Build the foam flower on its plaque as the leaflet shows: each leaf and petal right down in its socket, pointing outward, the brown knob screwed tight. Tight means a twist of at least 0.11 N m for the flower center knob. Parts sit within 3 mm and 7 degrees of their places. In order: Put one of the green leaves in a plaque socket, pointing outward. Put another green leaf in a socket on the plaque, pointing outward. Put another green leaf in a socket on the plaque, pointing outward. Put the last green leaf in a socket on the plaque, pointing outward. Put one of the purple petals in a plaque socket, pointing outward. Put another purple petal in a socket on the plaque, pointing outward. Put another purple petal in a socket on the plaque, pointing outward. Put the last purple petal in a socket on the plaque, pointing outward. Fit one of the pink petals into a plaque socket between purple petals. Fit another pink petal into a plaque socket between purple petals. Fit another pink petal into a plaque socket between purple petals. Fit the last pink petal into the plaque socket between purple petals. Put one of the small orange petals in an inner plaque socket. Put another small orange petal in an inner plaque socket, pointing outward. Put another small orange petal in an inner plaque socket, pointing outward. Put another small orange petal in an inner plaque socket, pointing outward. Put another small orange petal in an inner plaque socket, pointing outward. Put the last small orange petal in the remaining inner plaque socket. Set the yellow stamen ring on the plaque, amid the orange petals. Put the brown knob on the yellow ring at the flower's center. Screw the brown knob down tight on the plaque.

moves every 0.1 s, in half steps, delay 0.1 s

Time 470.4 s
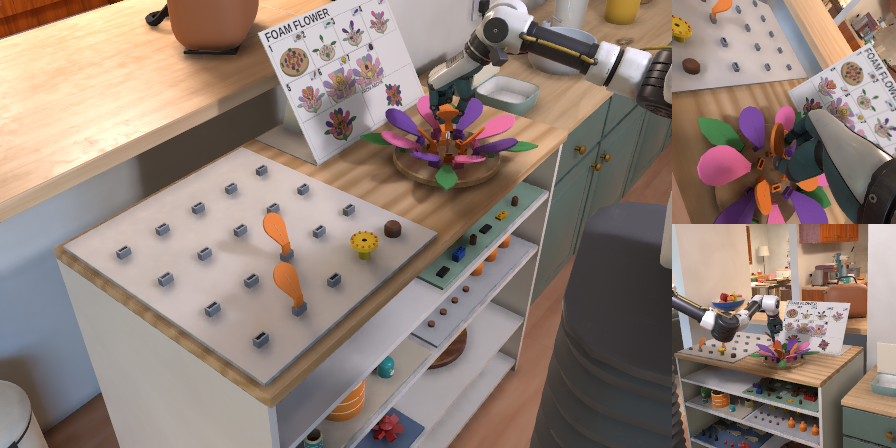C537 R552663558508600504401507511004t515533624i516558625m507545563r490542556l478542551e634622505

R506554502504492500500
R500546498
R500532496
R502514496
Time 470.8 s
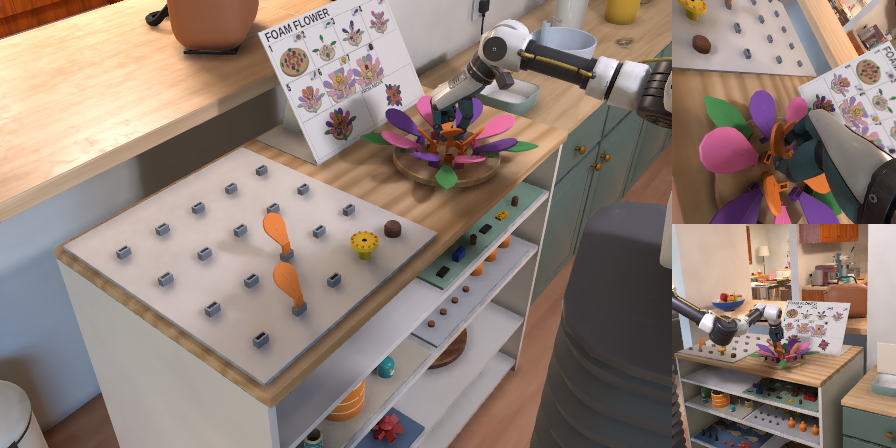C537 R554674560506599508400506503004t515533624i516558625m507545563r490542556l478542551e634625503

hold
hold
hold
hold
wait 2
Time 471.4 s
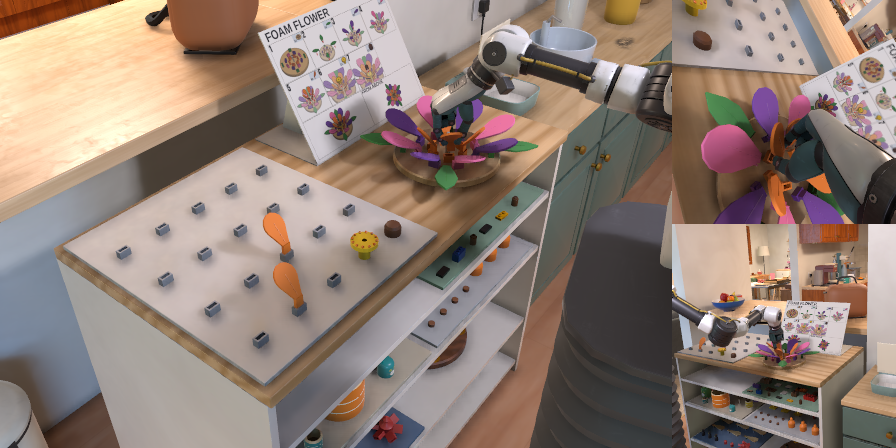C537 R554676560506599508400506504004t515533624i516558625m507545563r490542556l478542551e634626502

R498496498
hold
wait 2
R498502498500502502500
R498504496
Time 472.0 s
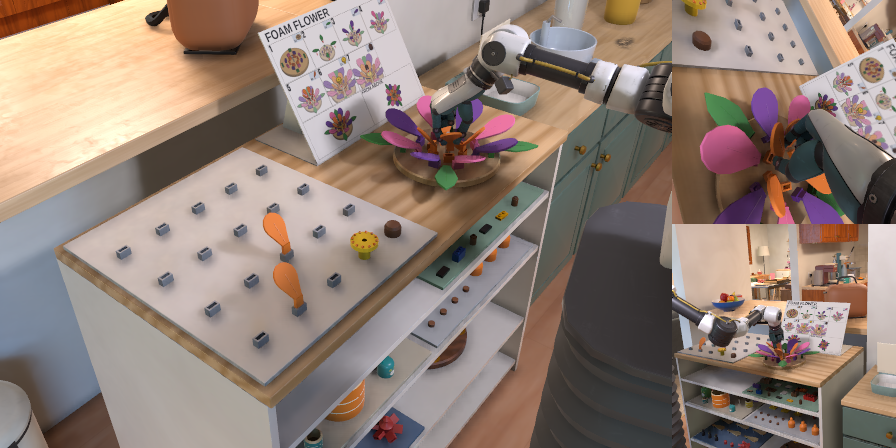C537 R554676560506599508400506504004t515533624i516558625m507545563r490542556l478542551e634626502

R498506496500502502500
R498504496
hold
R498502496
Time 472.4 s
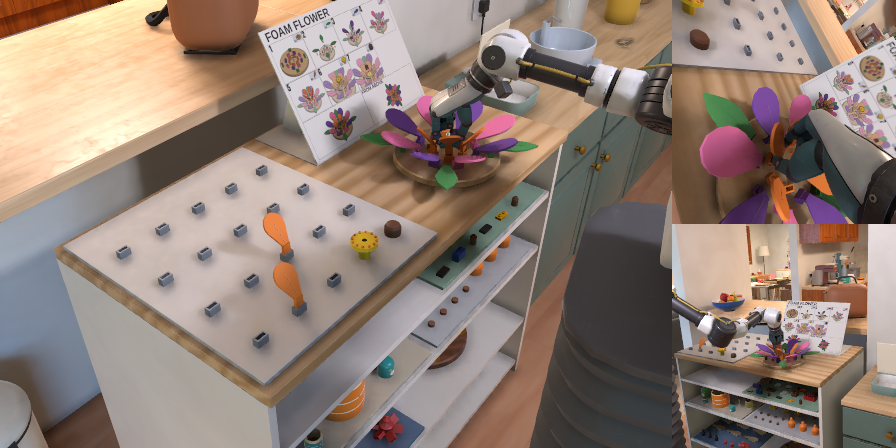C537 R554678559505600508400505505004t515533624i516558625m507545563r490542556l478542551e634627502

R500500498496500502500
R500500500490500505500
R504500504483500509500
R503502506479498512500
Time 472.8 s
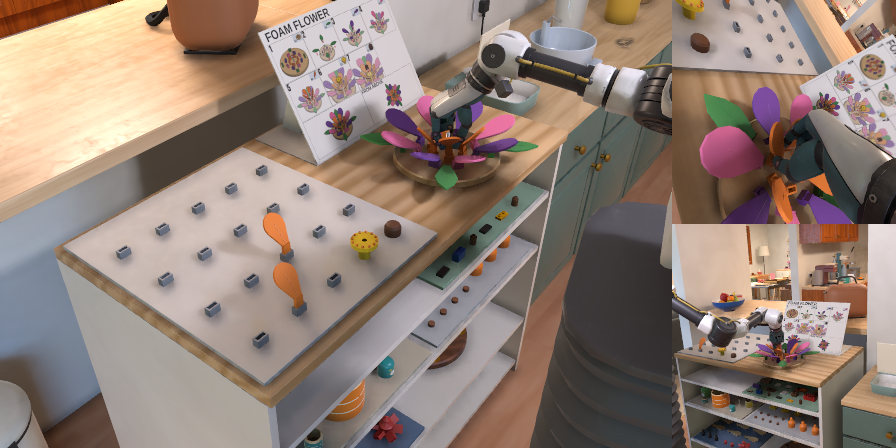C537 R554678559503600503400503505004t515533624i516558625m507545563r490542556l478542551e633627502

R505500508477498512500
R505500508479500512500
R504498504485500509500
hold
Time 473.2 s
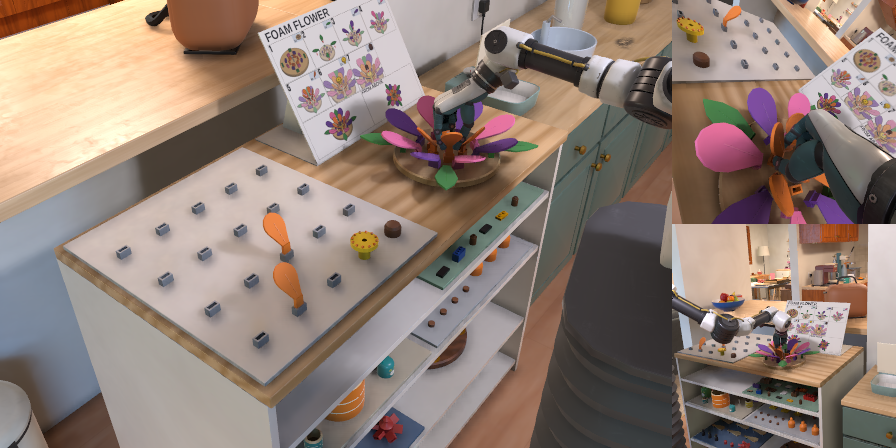C537 R554679561495599488400496504004t515533624i516558625m507545563r490542556l478542551e630625504

hold
hold
hold
R500500496502500500500
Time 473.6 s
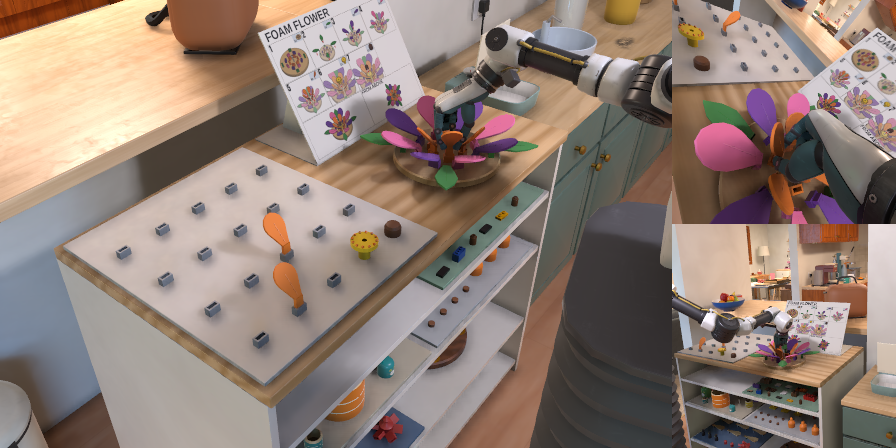C537 R554679561494599487400495504004t515533624i516558625m507545563r490542556l478542551e629624505

R502504494504498502500
R502506494
R500506496
R500506498
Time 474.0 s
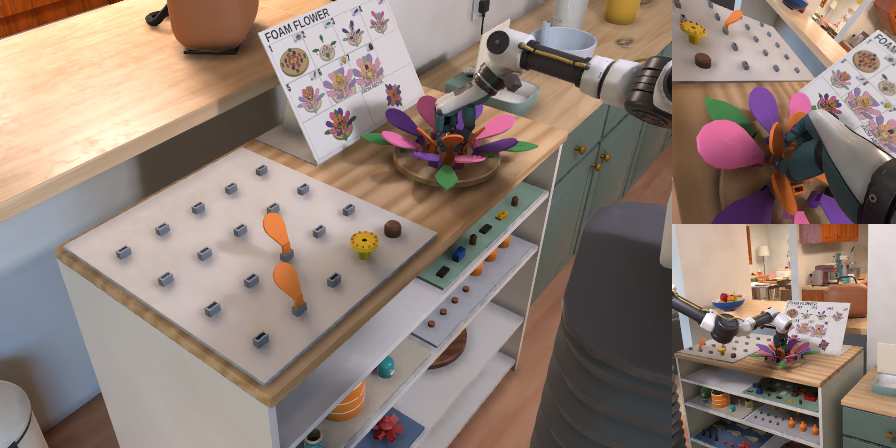C537 R555681561493599488400494503004t515533624i516558625m507545563r490542556l478542551e630624504

R500504498
Rt503517495r500501500
hold
hold
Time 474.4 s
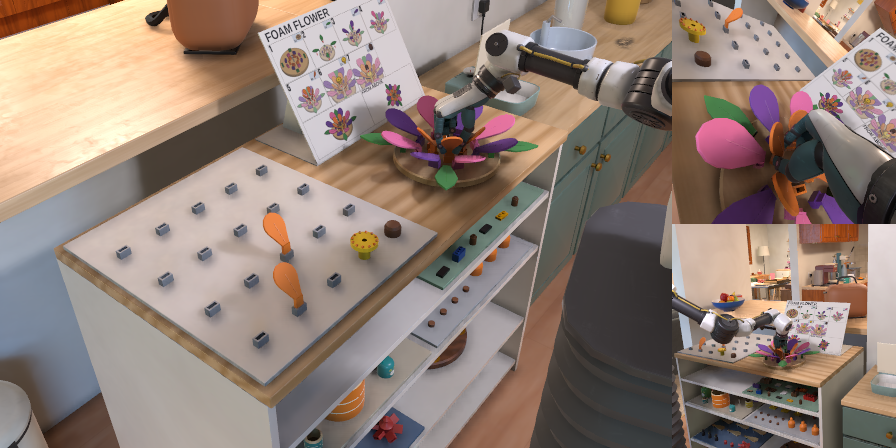C537 R555682561493599489400494503004t515533624i516558625m507545563r490543556l478542551e629625504

R500498500496500502500
R500496500492500501500
R500498500
R500502498
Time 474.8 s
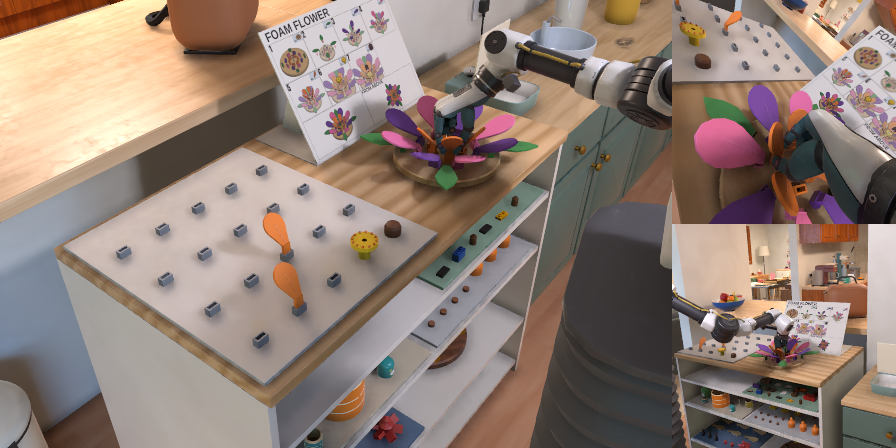C537 R555682561493599485400494503004t516533624i516558625m507545563r490543556l478542551e627625504

hold
R500502496
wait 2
Rt500509497i501491497
Rt499500500i500499500
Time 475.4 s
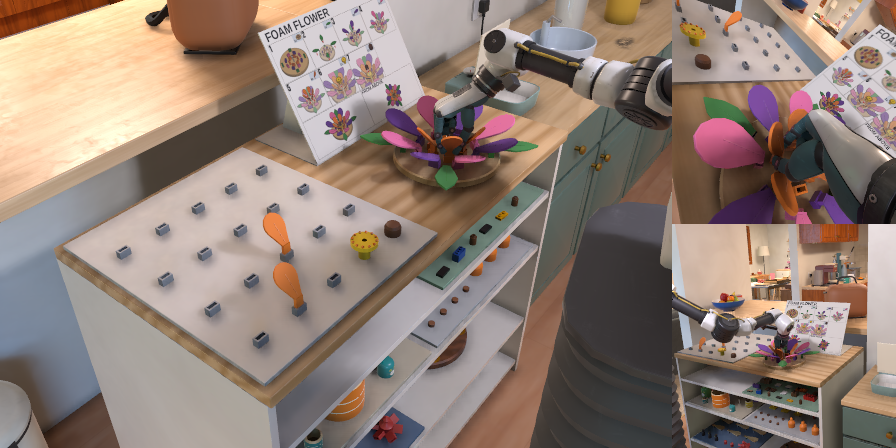C537 R555682561493599485400494503004t516533624i516558625m507545563r490543556l478542551e626625504

Rt500498500i500502500
Rt500496500i499504500
Rt500496500
Rt500496500
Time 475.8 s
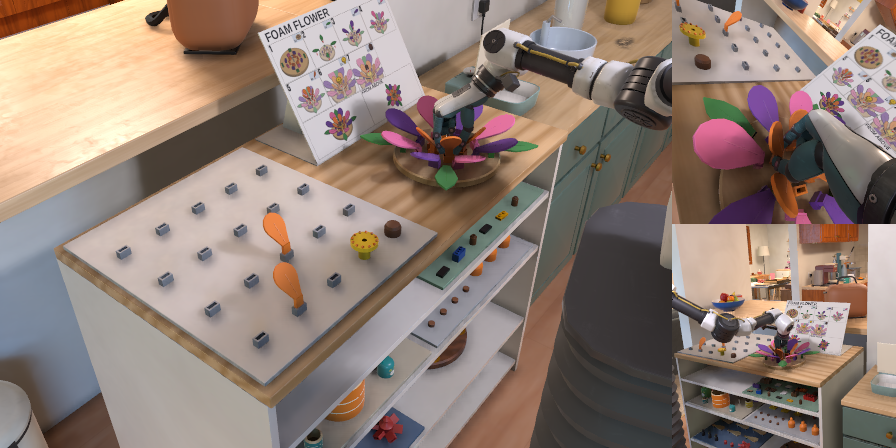C537 R554682561493599485400494503006t516531624i516560625m507545563r490543556l478542551e626625504

Rt500495500i499504500
Rt500494500i499505500
hold
Rt500493501i499507501
R502494498t500492501
R504478502t500491501i499508502
R501458506500498500500t501490501i499509502
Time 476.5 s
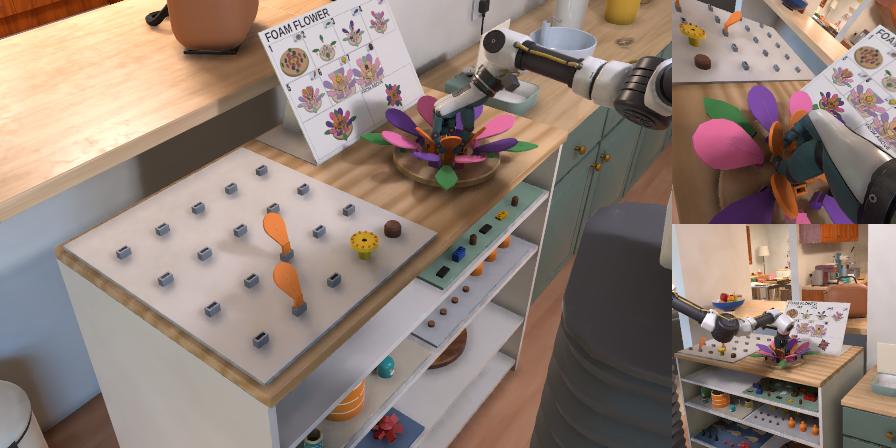C537 R554682561493599485400494503006t516531624i516559624m507545563r490543556l478542551e626625504

R500440506500496500500
R485430493500490500500t499497500i499505500m500500503r500500503l500499501
R464424473502480500500t498502500i500501499m500498507r500499504l501498506
R442430451504468502500m500498507r501496505l500499504
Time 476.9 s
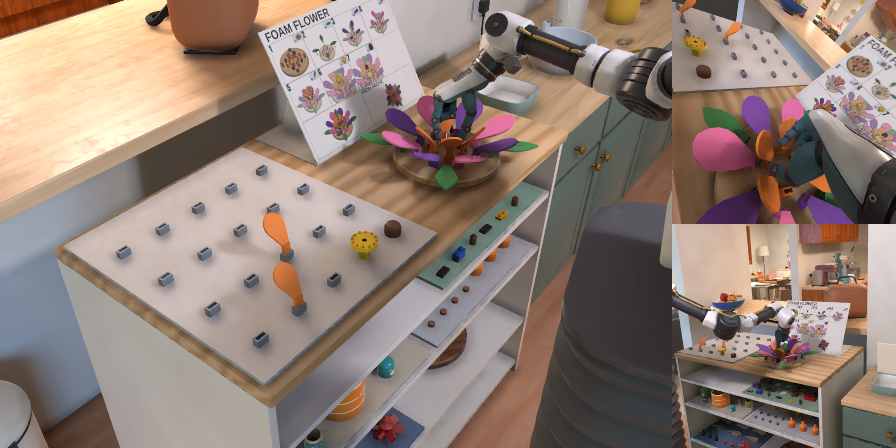C537 R554672562494599484400494500020t517522625i515568626m507545563r490543557l478541551e626621507

R425442436506462502500m499500504r500498505l500499503
R414456423506460504500m499501504r500500504l501499503
R410468418508462505500t500501500m500500502r500501503
R409478414510464505500m500500502r500500502
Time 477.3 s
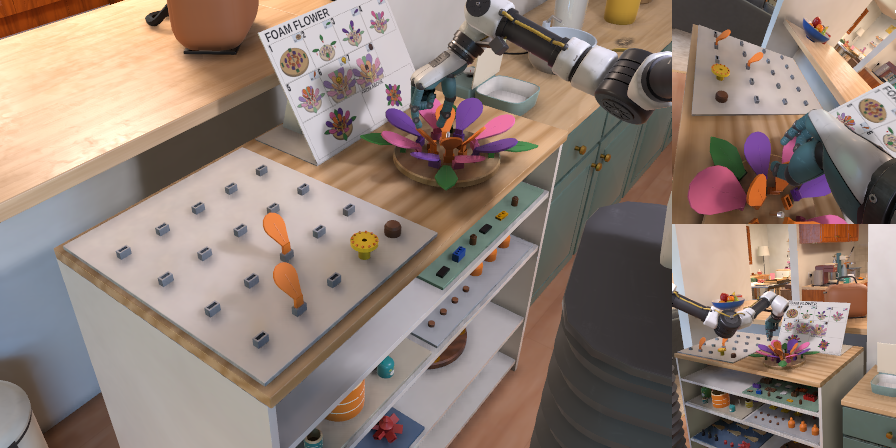C537 R540661551496599487403493476017t515525625i515569625m506544570r490540563l478539556e617623506

R411484414510466505500m500500502r500500502l500500502
R411488412509468507500m500500502r500500502
R413490412509470507500m500500502
R415494413511472507500
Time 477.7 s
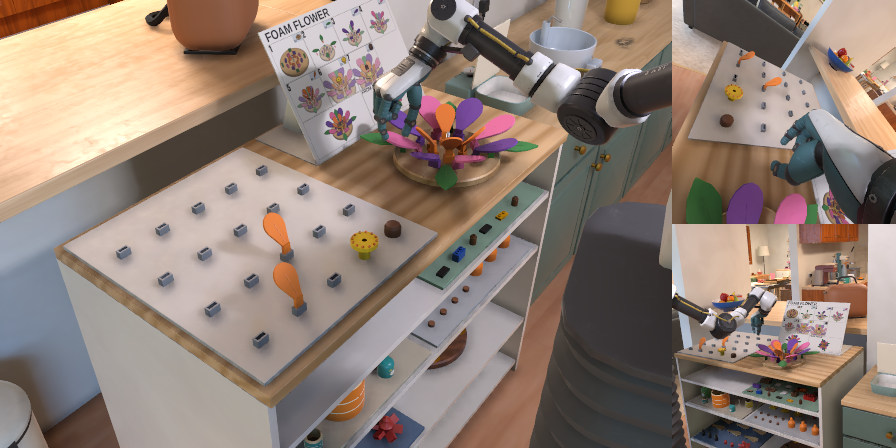C537 R522658534495600492412492453016t515525625i515569625m506544573r490541566l479539559e600629498

R415498413511476507500
R415502411511478507500
R415504413511480507500
R417506411513482507500
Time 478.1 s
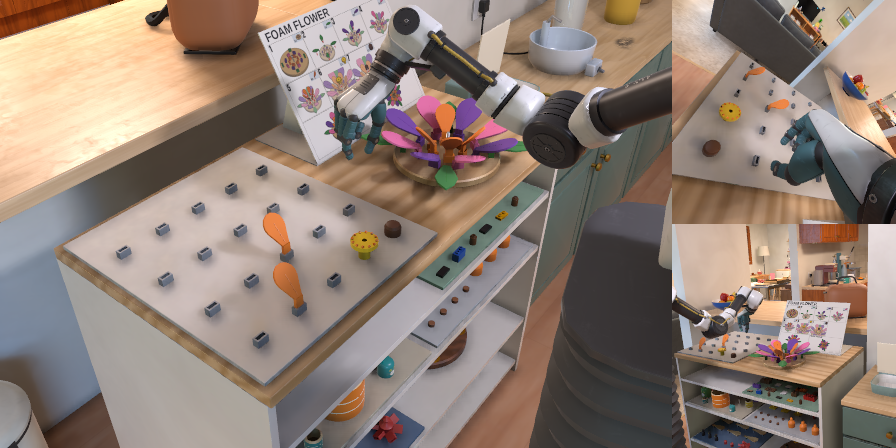C537 R504658517491600498422492438016t515525625i515569625m506543574r490541566l479539559e584633487

R417510407515484509500
R423514407517486509500
R425520409517486509500
R431526416517488507500
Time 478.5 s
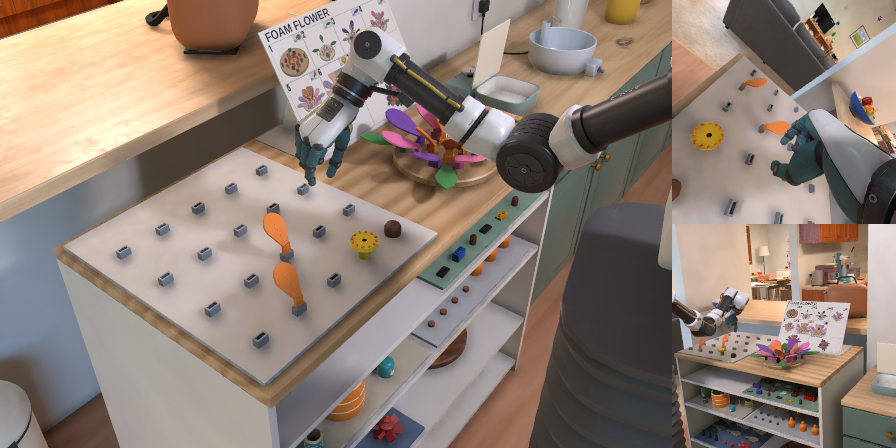C537 R488661500485599506430494429016t515525625i515569625m506543574r490541566l479539559e571634472

R438534427515490507500
R454540444513494507500
R473546464510496505500
R489546483506498502500
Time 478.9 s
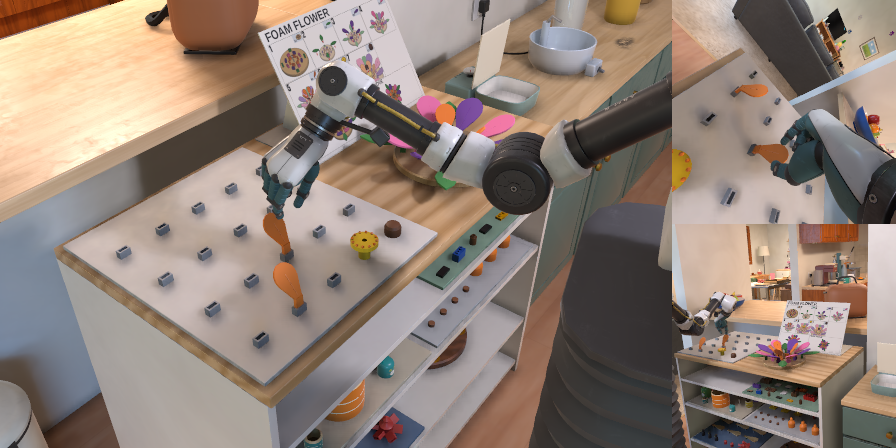C537 R475668486480597515436499423016t515525625i515569625m506543574r490541566l479539559e564634458

R497540494
R500526498
hold
R500500498
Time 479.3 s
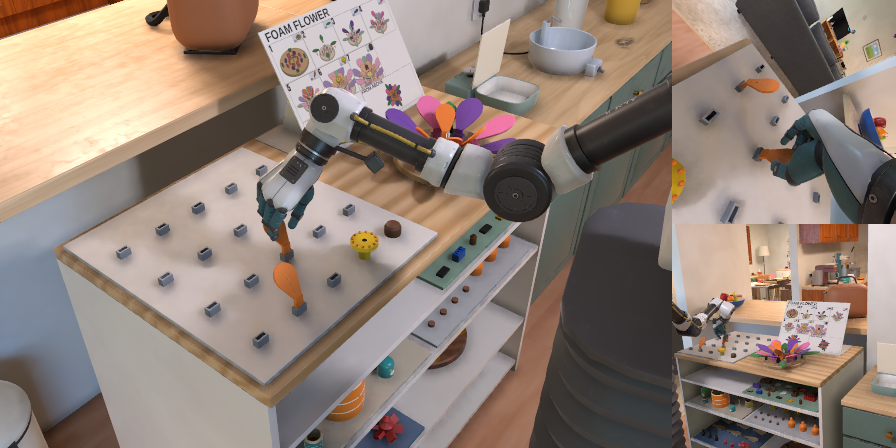C537 R473676484479596518436500423016t515525625i515569625m506543574r490541566l479539559e564635456

hold
hold
hold
R502504498
R502512498
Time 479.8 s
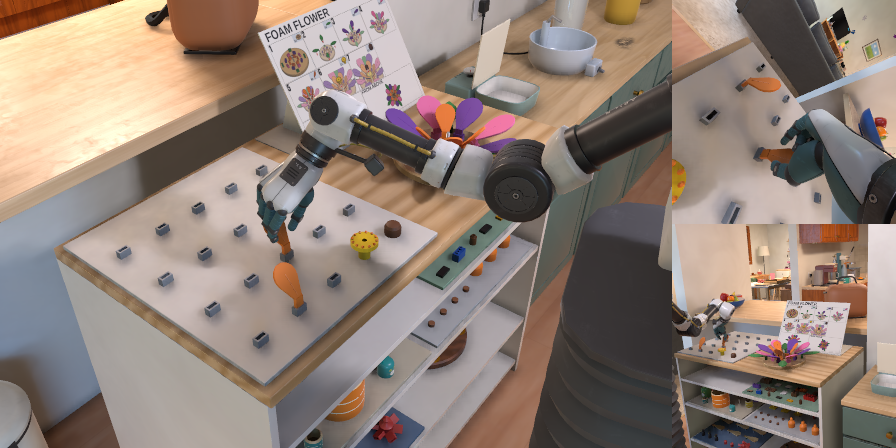C537 R473677484479596518436500423016t515525625i515569625m506543574r490541566l479539559e564635456

R502522498
R500526498500500502500
R500522498
R500516496
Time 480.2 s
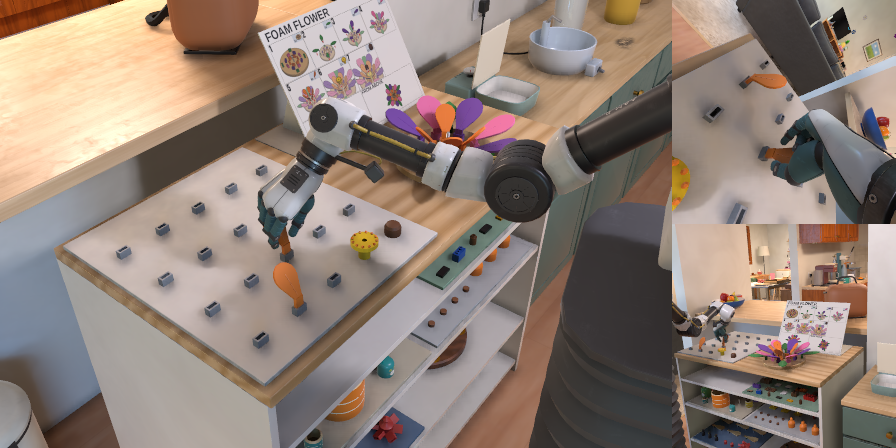C537 R473681484478596517436500423016t515525625i515569625m506543574r490541566l479539559e564635456

R500508498
R500504496
hold
hold
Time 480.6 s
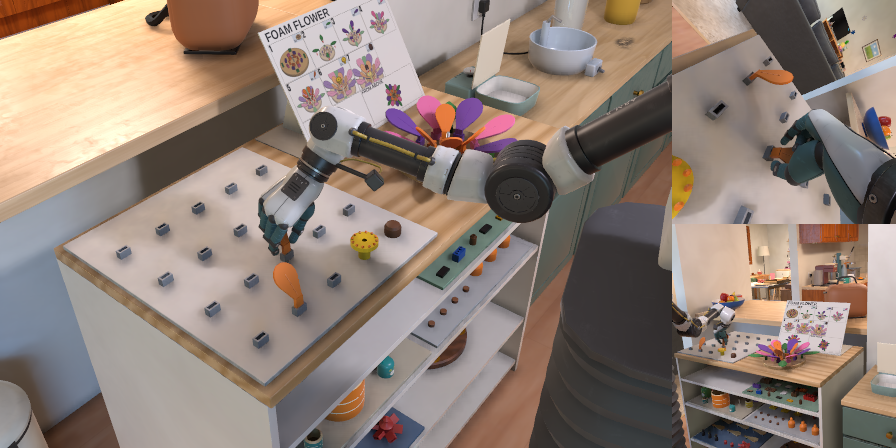C537 R473684484478596517436499423016t515525625i515569625m506543574r490541566l479539559e564635456

Rt500505500i500496500
hold
Rt500505500i500496500
Rt499505500i500496500
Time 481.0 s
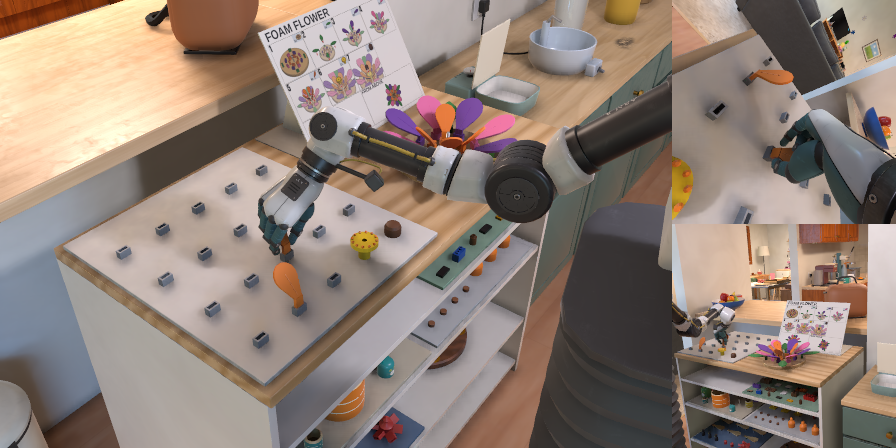C537 R473684484478596517436499423011t515529625i515566625m506543574r490541566l479539559e564635456

Rt499505500i500496500
Rt500505500i500496500
Rt500500499i500495500
Rt500499499
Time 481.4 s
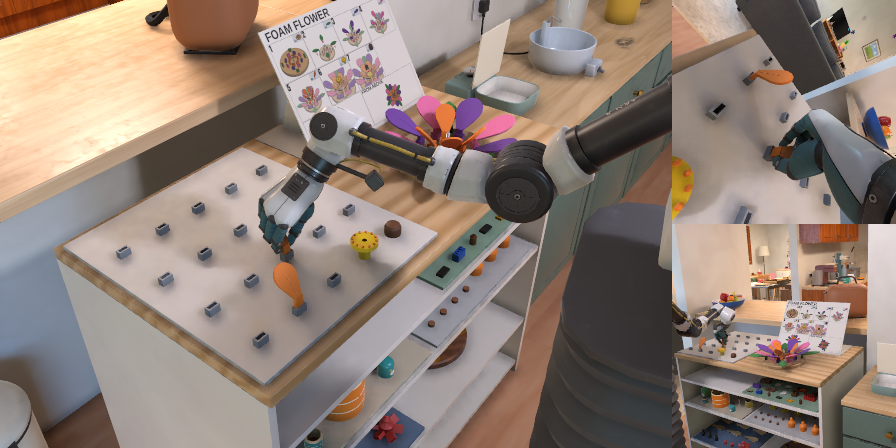C537 R473684484478596517436499423005t515532625i515562625m506544574r490541566l479539559e564635456

Rt500506498i500497499
Rt501515497i501492497m500500498r500500498l500501498
Rt502521494i502486494m500500497r500500497l501500497
Rt502521493i503484494m500500497l501500497
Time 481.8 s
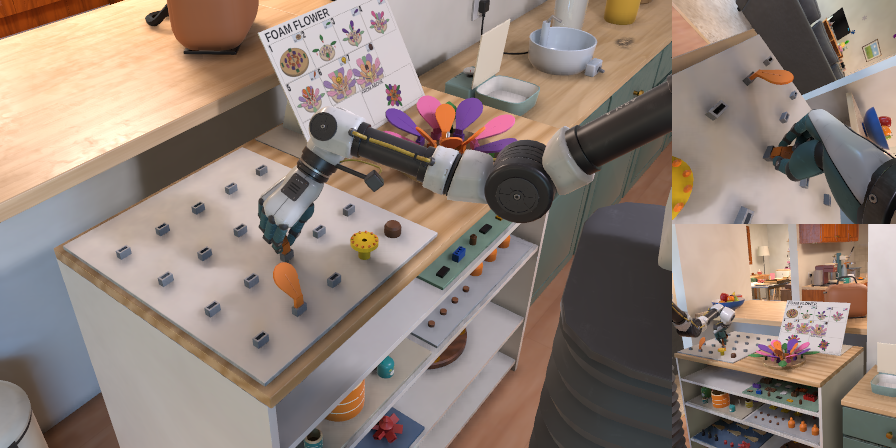C537 R473684484478596517436499423003t515534625i516560625m506544573r490541565l479539558e564635456

Ri503483494m500500497r500500497l501501498
Rm500500497r500500497l501500498
Rm500500497r500500497l500500498
Ri503483493m500500497r500500497l500500498
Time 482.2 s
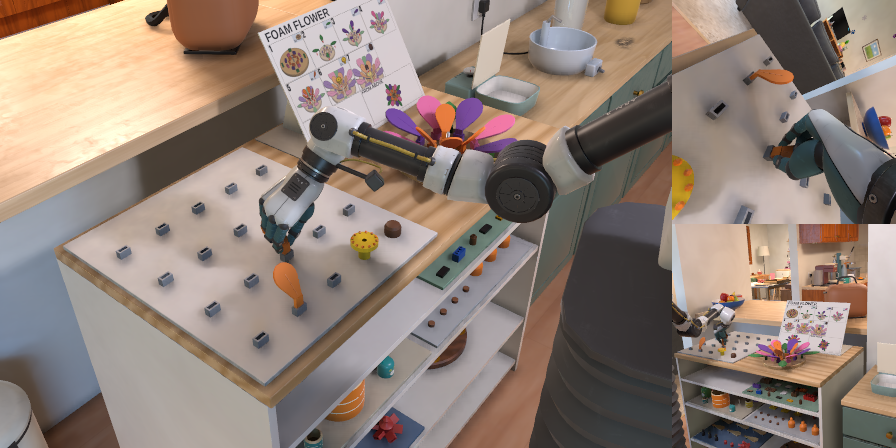C537 R473684484478596517436499423003t515535624i516560625m506544570r490541562l479540556e564635456

hold
Rm500500497r500501497l500501498
hold
R500492498t503520493m500500497r500501498l500501498
R500488498
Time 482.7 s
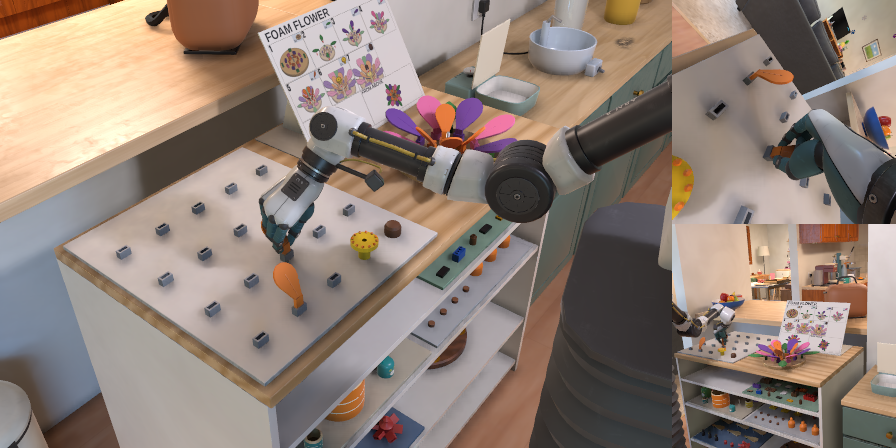C537 R473684484478596517436499423003t515534624i517559625m507544566r490541558l479540552e564635456

R500484498m500501498r499501498l500501499
R500480498
R500478498
R500474498
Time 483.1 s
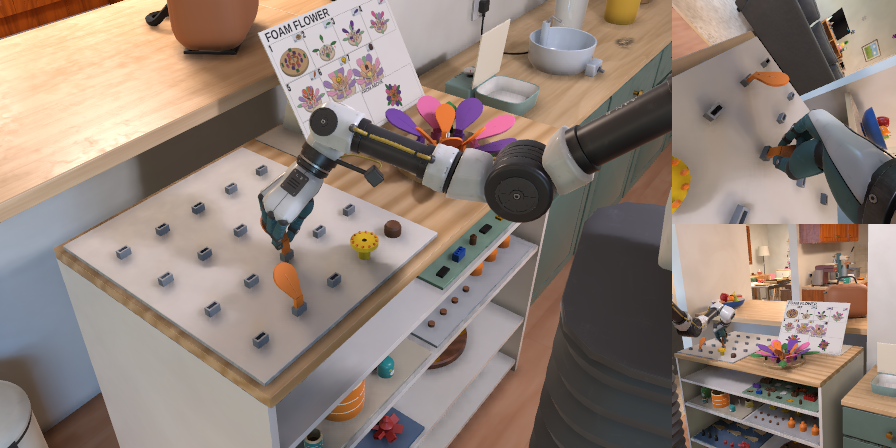C537 R473682484478596517436499423003t515534624i517560625m507545563r490542556l478542551e564635456

R502472498
R502478498
hold
hold
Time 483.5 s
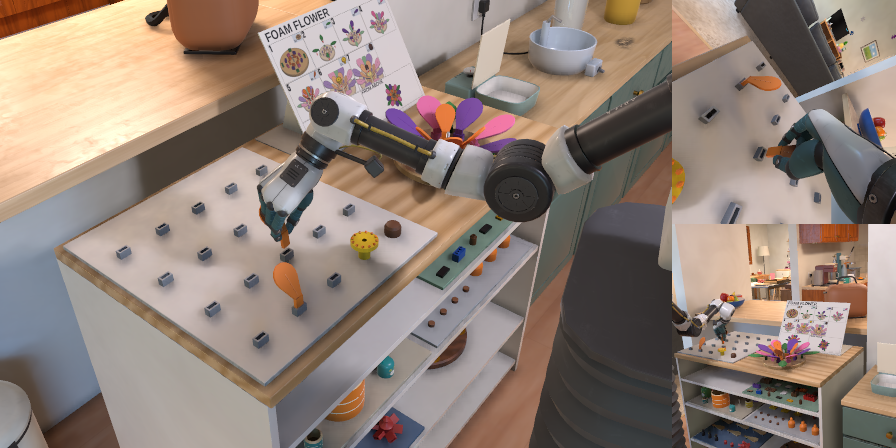C537 R473678484478596517436499423003t515535624i517560625m507545563r490542556l478542551e564635456

R502496498
hold
R502494498
R508478505498504498500
R515462513496508496500
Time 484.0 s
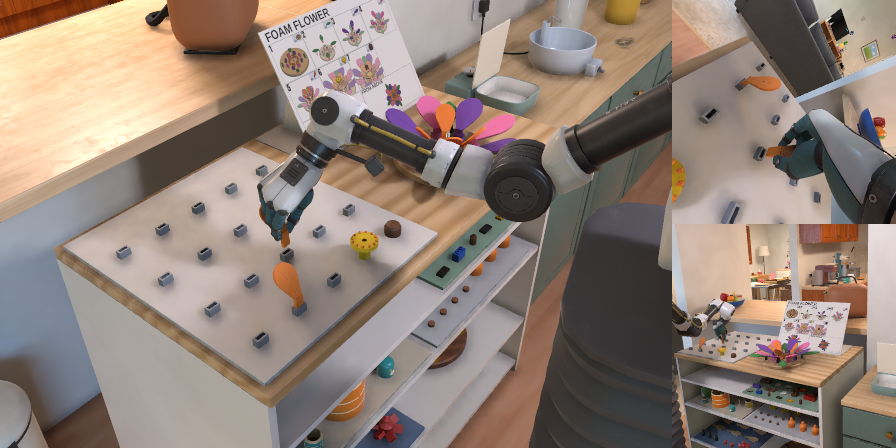C537 R473677485478596517436499423003t515535624i517560625m507545563r490542556l478542551e564635456

R528456528495516494500
R539464539493522489500
R550470552493528487500
R555472559491532487500
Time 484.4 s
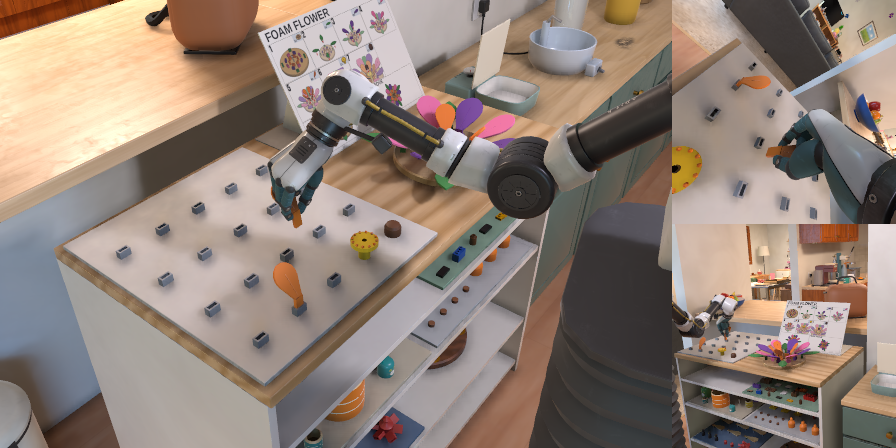C537 R479670491485598516427500431003t515535624i517560625m507545563r490542556l478542551e566636459

R559474563491536487500
R557476563493538487500
R559480563495538488500
R561480561495538488500
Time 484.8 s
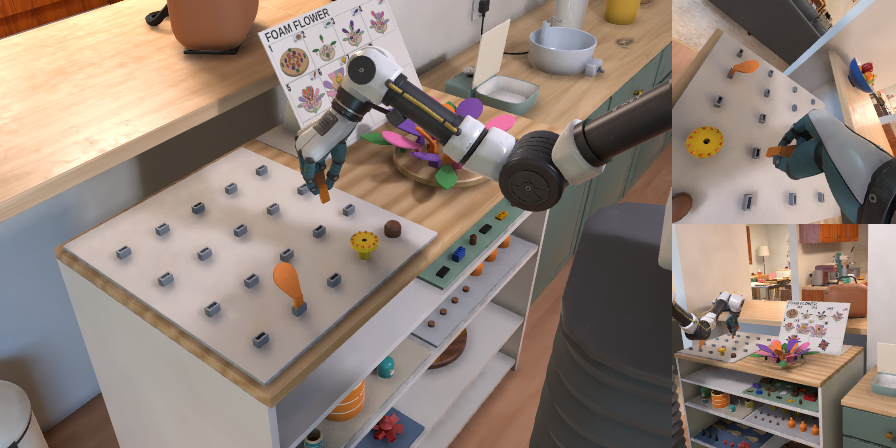C537 R491666504497599512413504451003t515535624i517560625m507545563r490542556l478542551e572638467

R561484561495538490500
R557484563497538490500
R557486561497538492500
R557486559499538492500
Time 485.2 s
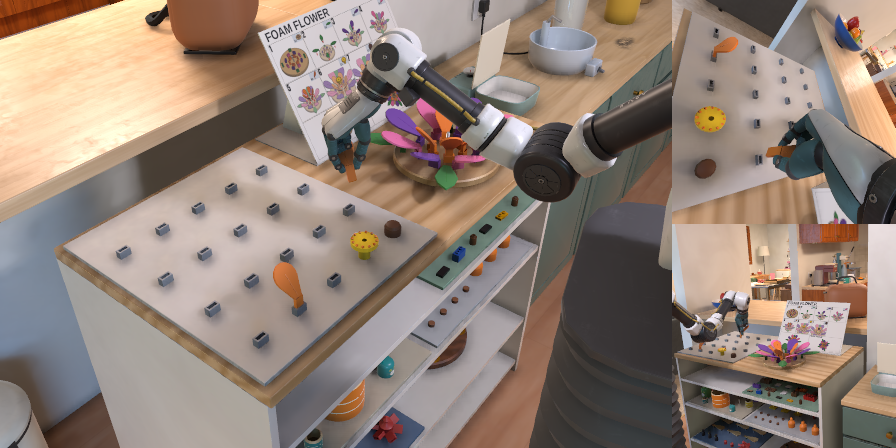C537 R503663517507599508403509476003t515535624i517560625m507545563r490542556l478542551e580639475

R559488557499538492500
R557486557500538494500
R558488555500538494500
R559488557502540494500t504519493r500501500
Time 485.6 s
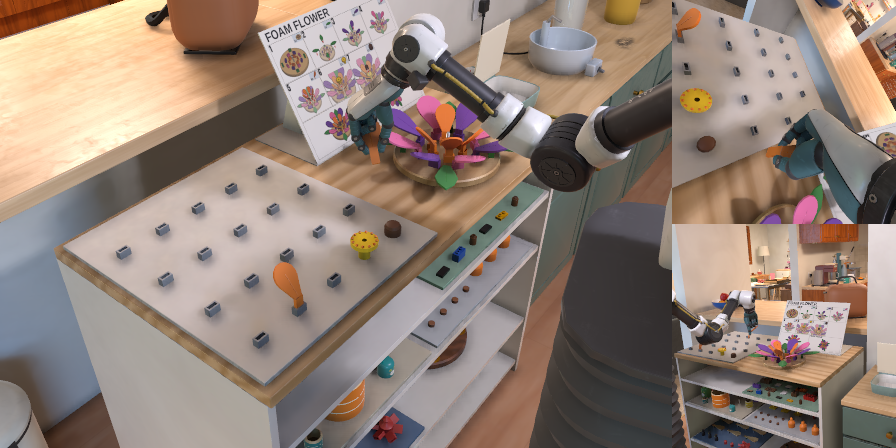C537 R515661529513599504401513502003t515535624i517560625m507545563r490542556l478542551e588639482

R559488557502540494500
R559488557502540496500
R558490555504538498500
R560492555504538498500
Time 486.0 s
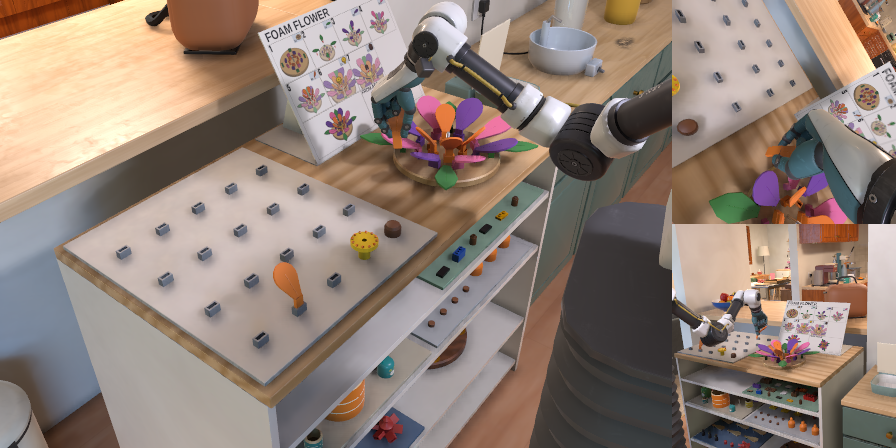C537 R527659541517598501406516529003t517535624i517560625m507545563r490543556l478542551e598638488

R562494555506540499500
R564494555506540499500
R564496555508538499500
R564496555508538499500
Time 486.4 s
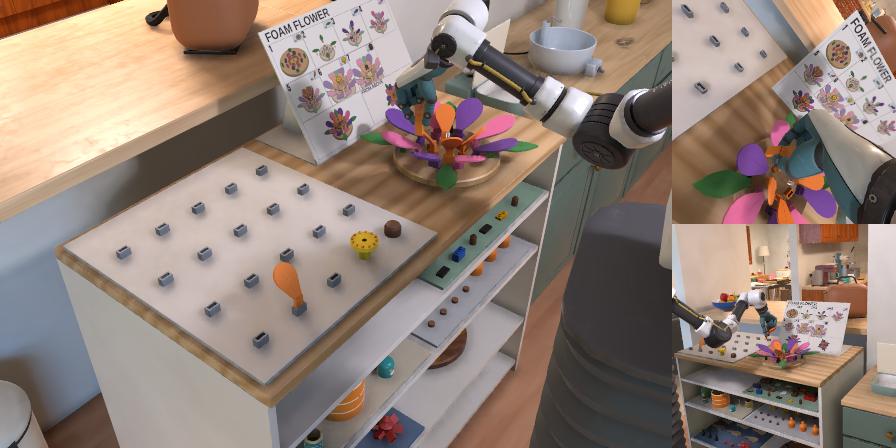C537 R539659553518598500417515554003t517535624i517560625m507545563r490543556l478542551e608636494

R564498555508538501500
R566498556510538501500
R567504558510538503500t501519493
R567514558510536503500
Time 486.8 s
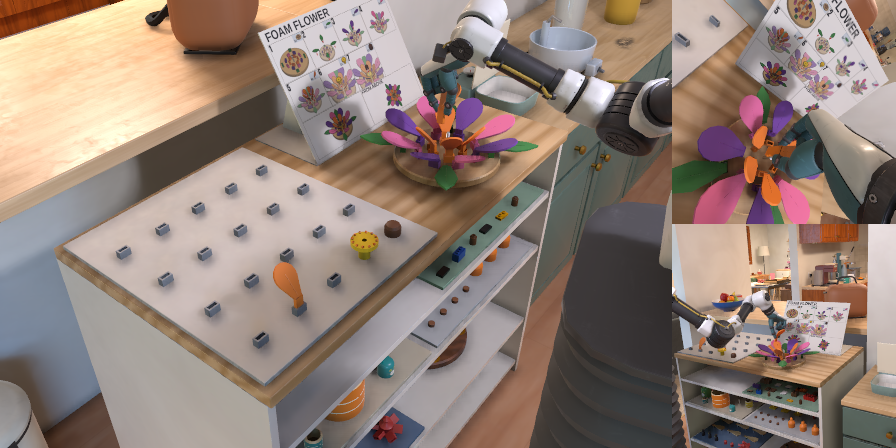C537 R552659565518598501434511575003t517535624i517560625m507545563r490543556l478542551e618633498

R564530553510532503500
R556544545510528503500
R536552527506518502500
R515554511
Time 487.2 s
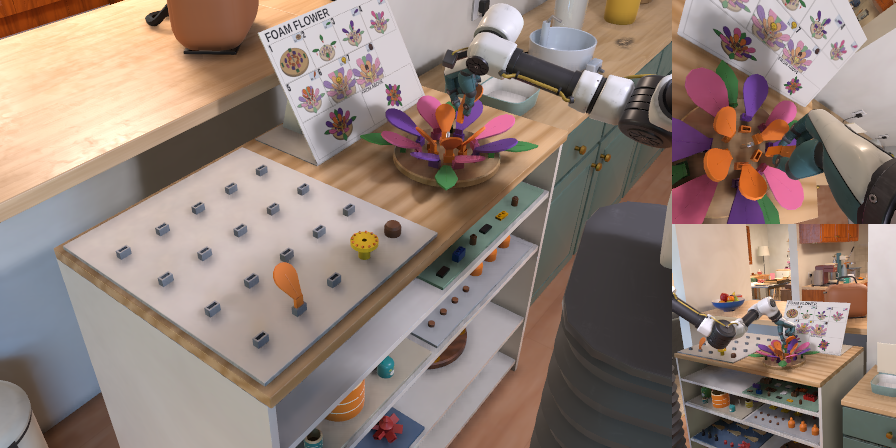C537 R562665574516599503450506586003t516535624i517560625m507545563r490543556l478542551e627631500

R500546500
R498532496
R498514496
R500504496502500500500
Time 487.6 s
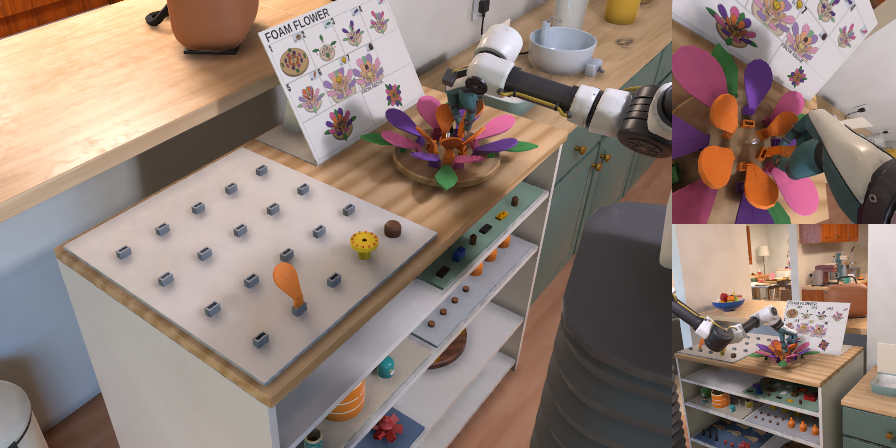C537 R564675576516599503453505588003t516535624i517560625m507545563r490543556l478542551e626634497

hold
hold
hold
R502500498498492502500
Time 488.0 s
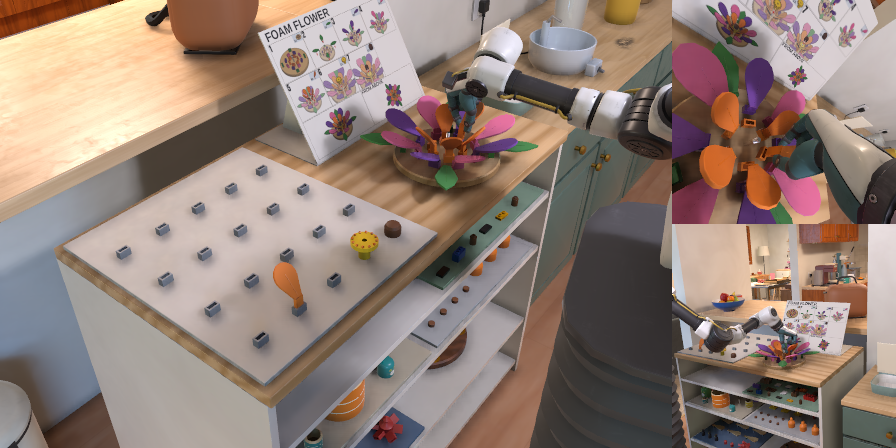C537 R564676576515599503453504588003t516535624i517560625m507545563r490543556l478542551e626634497

R502504498496488504500
R504504498498490502500
R502504496
R502502496
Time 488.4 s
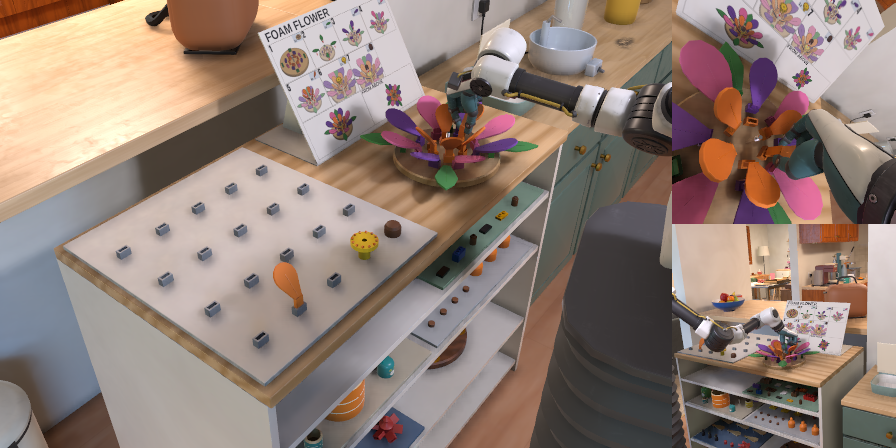C537 R565677576514599503448505585003t516535624i517560625m507545563r490543556l478542551e628633497

R500500496
R498500496504500498500
R496500496508500495500
R495500492515502489500
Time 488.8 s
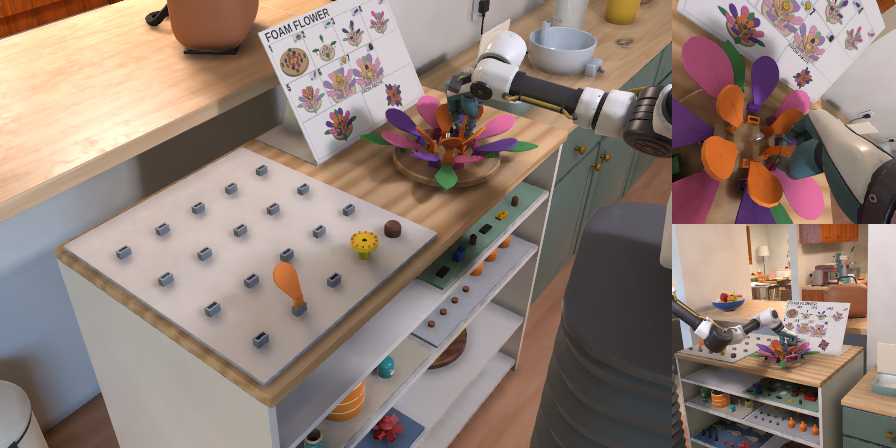C537 R565678576515599504447504585003t516535624i517560625m507545563r490543556l478542551e629634497

R493500489519502486500
R493502485521502486500
R493500487521500486500
R497500490515500489500
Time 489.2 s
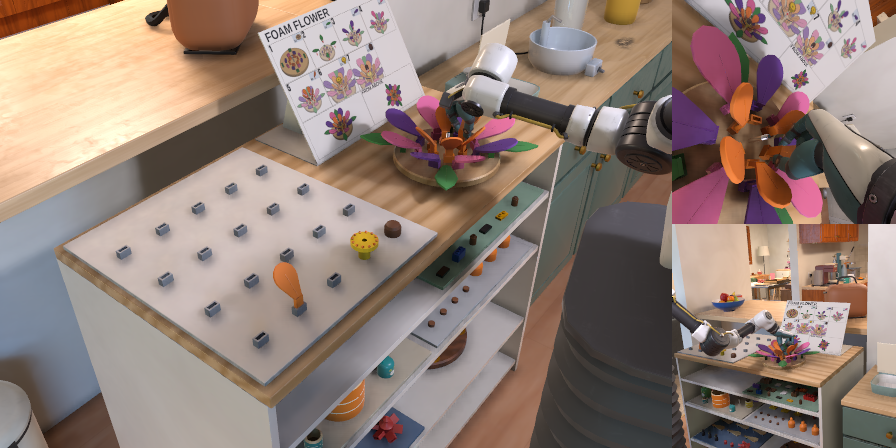C537 R564679575523596515449499586003t516535624i517560625m507545563r490543556l478542551e625639492

hold
hold
Rt501518494i502482493
hold
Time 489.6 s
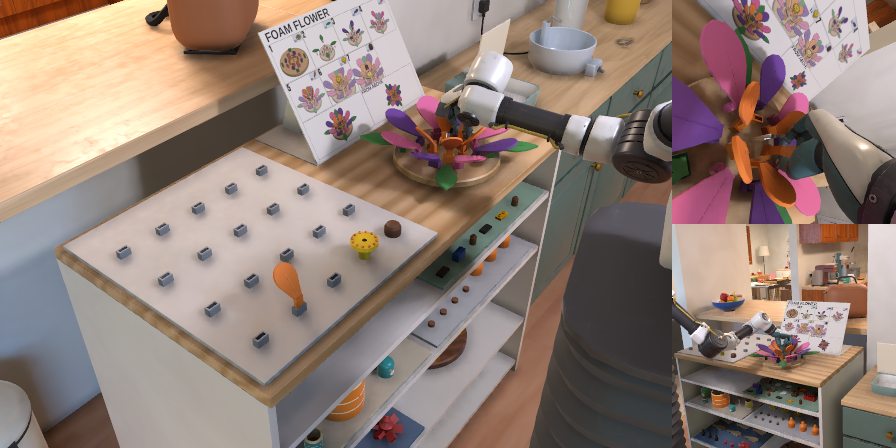C537 R563679574527594521448496586003t516535624i516560625m507545563r490543556l478542551e623641490

hold
hold
R500500500498498502500
R502506500494496503500
